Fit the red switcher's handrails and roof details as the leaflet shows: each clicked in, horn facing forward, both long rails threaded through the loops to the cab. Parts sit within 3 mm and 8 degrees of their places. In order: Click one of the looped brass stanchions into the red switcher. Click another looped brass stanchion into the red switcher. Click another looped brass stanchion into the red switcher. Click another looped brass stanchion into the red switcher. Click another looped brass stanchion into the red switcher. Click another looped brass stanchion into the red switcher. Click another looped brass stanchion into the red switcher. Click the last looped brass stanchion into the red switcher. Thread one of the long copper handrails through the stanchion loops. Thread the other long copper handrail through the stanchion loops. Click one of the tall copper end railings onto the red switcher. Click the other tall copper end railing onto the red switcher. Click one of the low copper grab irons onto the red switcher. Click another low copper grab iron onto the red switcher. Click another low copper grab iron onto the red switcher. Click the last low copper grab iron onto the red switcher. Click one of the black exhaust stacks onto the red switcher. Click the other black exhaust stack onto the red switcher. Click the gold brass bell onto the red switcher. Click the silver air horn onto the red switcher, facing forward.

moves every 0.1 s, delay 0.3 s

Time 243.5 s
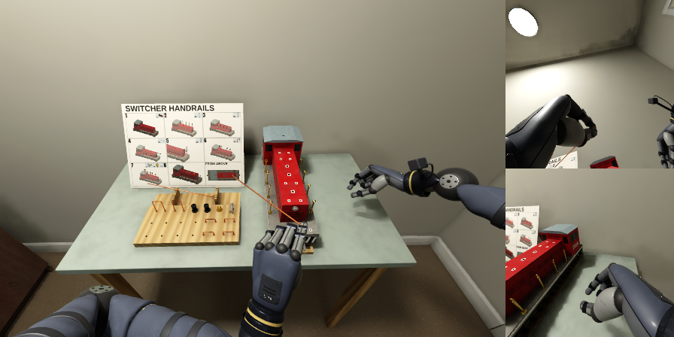C541 R574616358436577503498494600004t515532625i516560625m506543574r490540566l479539559e632568258 L523587304551508586506599487000t515458625i517447626m507455567r490459559l479460554e422618282

L510501490500513500500
L510502491500513500500
L510503492500512500500e497490510
L510504492500512500500
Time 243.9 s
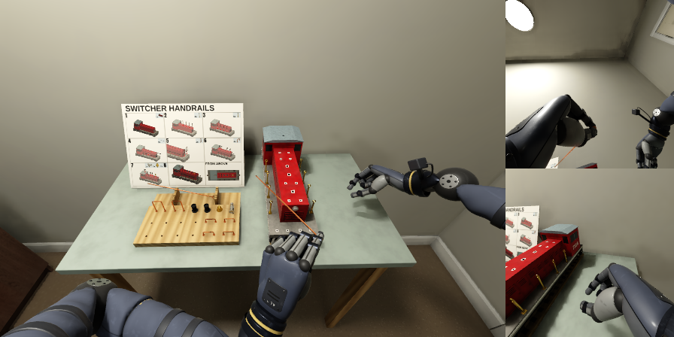C541 R574616358436577503498494600004t515532625i516560625m506543574r490540566l479539559e632568258 L529587298568509573503599485000t515458625i517447626m507455567r490459559l479460554e421615284

L509504492500511500500
L508505492500510500500
L507505492500509500500
L507505493500508500500
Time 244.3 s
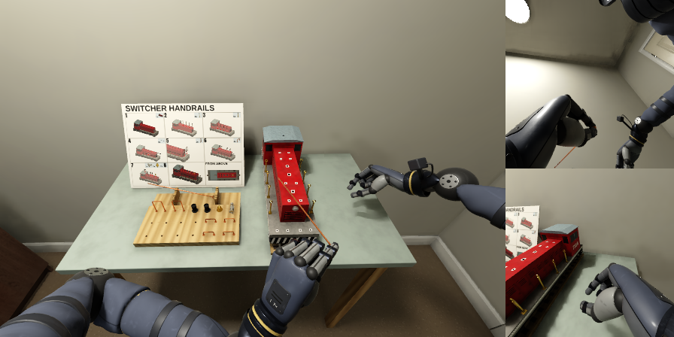C541 R574616358436577503498494600004t515532625i516560625m506543574r490540566l479539559e632568258 L534588295578509562501599485000t515458625i517447626m507455567r490459559l479460554e420612288

L506505493500507500500
L505506493500505500500
L505508493500504500500
L504511493499504500500
